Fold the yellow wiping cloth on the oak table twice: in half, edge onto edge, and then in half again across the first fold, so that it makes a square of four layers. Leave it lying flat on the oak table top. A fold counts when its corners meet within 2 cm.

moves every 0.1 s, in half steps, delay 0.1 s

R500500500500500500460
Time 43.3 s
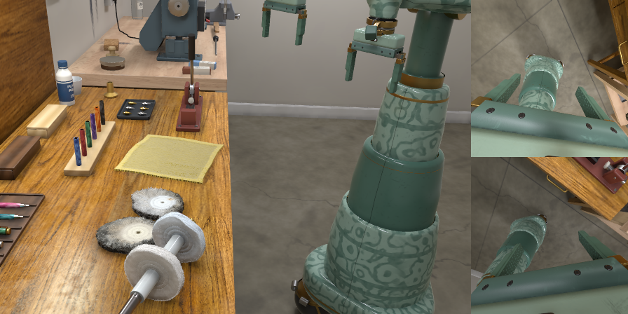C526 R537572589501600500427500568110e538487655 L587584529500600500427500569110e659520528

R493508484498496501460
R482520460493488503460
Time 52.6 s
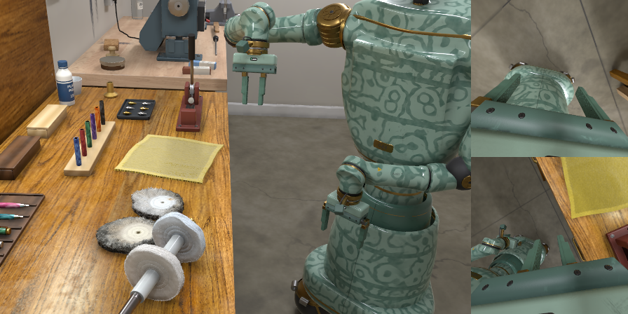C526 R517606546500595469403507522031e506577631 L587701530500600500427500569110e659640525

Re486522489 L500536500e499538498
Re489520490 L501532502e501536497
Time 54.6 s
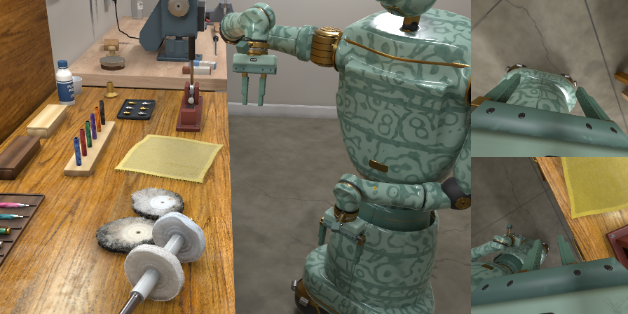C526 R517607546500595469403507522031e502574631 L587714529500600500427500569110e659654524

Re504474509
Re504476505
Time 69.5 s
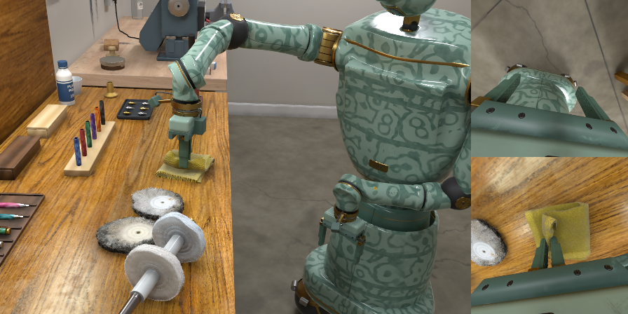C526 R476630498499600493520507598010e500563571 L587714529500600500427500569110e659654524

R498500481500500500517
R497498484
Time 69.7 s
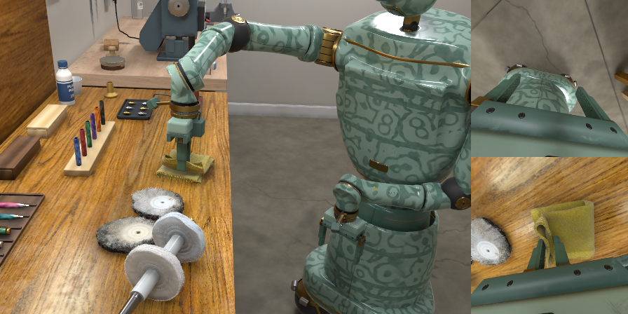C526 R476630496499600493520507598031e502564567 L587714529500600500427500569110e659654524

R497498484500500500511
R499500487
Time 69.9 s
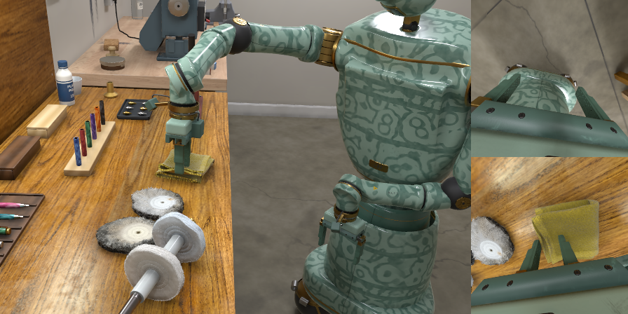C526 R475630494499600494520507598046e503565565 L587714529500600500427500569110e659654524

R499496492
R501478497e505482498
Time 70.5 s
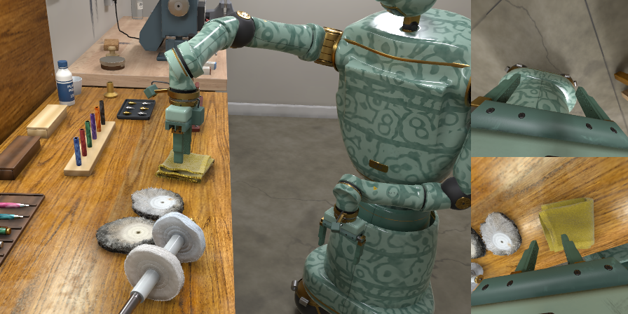C526 R475619493499600493519507598046e504560563 L587714529500600500427500569110e659654524

R515418524
R514430526
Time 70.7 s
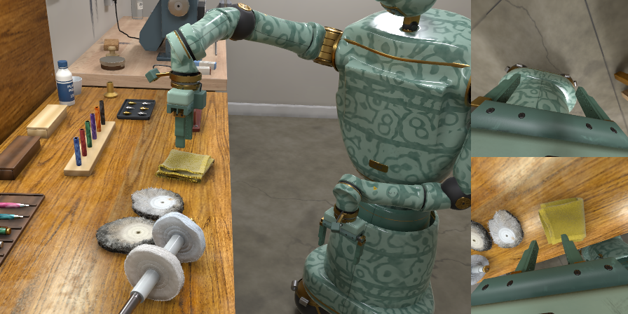C526 R477610495499600493519507598046e504556565 L587714529500600500427500569110e659654524

R513448525500500500500
R509472516
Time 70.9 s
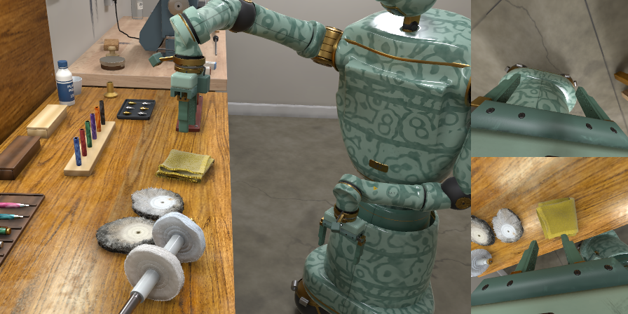C526 R478603498499600493519507598046e504551569 L587714529500600500427500569110e659654524

hold
hold
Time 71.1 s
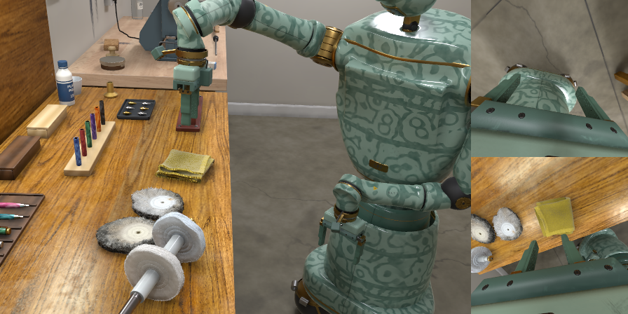C526 R479601499499600493519507598046e504549571 L587714529500600500427500569110e659654524

hold
hold
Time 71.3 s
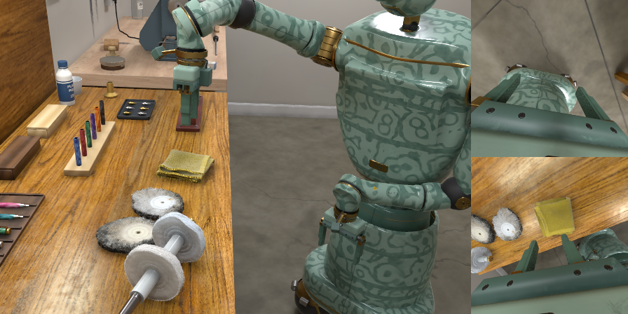C526 R479601499499600493519507598046e504549571 L587714529500600500427500569110e659654524

hold
hold
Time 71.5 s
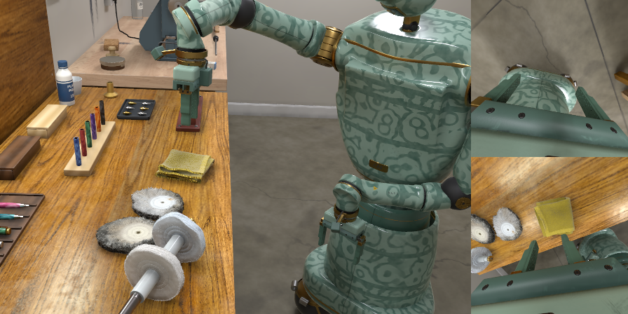C526 R479601499499600493519507598046e504549571 L587714529500600500427500569110e659654524

hold
hold
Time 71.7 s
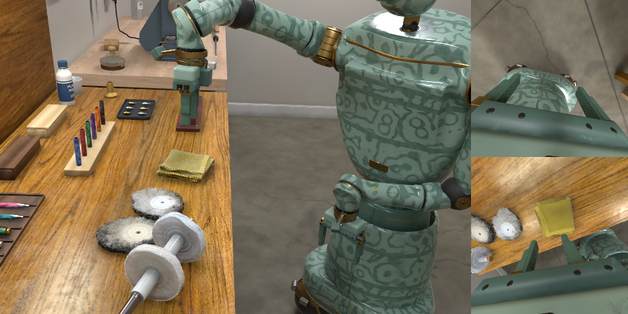C526 R479601499499600493519507598046e504549571 L587714529500600500427500569110e659654524

hold
hold
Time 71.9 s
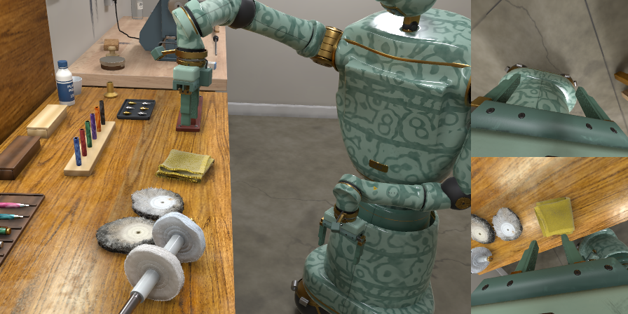C526 R479601499499600493519507598046e504549571 L587714529500600500427500569110e659654524

done
